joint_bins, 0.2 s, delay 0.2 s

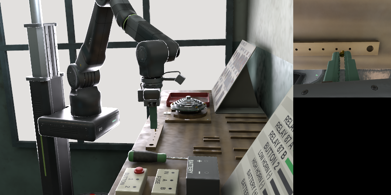R joints 29 45 70 0 64 -47, 531 -339 57, 0 0 -100, 30 -95 0, 8. Torso joints 424. Base. Camera 893 -1253 378, -38 90 -23, 93 38 -4

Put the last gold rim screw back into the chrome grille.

107 116 139 128 130 101 0 128 128 128 128
